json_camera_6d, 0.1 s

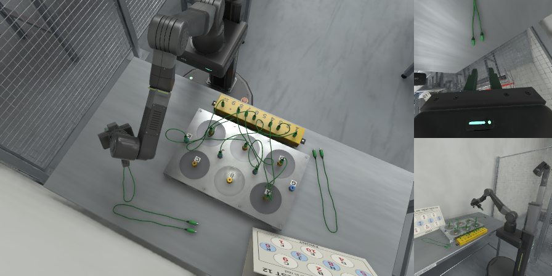R -356 -33 1128, -44 -28 85, -87 37 -33, 25. Base. Camera 1195, 0 -38 -93
{"arm": {"position": [-0.356, -0.033, 1.128], "rotation": [0.230, 0.885, 0.404, -0.868, 0.375, -0.327], "gripper": 0.025}, "base": [0.000, 0.000, 0.000]}

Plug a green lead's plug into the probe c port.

{"arm": {"position": [-0.384, -0.016, 1.179], "rotation": [0.306, 0.831, 0.464, -0.858, 0.452, -0.243], "gripper": 0.025}, "base": [0.000, 0.000, 0.000]}
